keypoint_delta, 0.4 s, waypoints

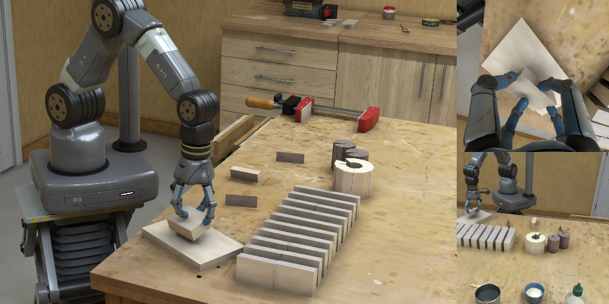R -57 700 1434, -4 100 -3, 70 1 -71, 70, tips 0 -40 123, 20 0 119, 0 43 123, -19 0 118. Camera 772, 1 37 93, 100 -3 0

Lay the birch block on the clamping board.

R501513494512501491486500506t500520495i490500496m499472493r501500500
